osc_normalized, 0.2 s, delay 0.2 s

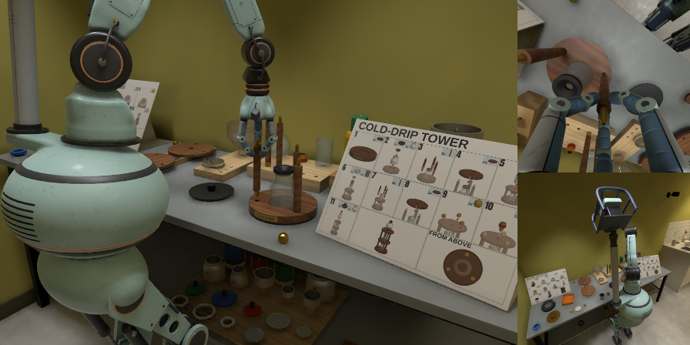R 271 -205 170, 0 0 -100, 0 100 0, 14, tips 0 -15 146, 14 8 146, -12 7 146. Base. Camera -582 -761 473, 79 51 -34, 54 -84 0

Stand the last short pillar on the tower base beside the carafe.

[-0.002, -0.008, -0.014, 0.000, 0.000, 0.000, 1.00, 0.000, 0.000, 0.000, 0.000, 0.000, 0.000, 0.000, 0.000, 0.000, 0.000, 0.000, 0.000]
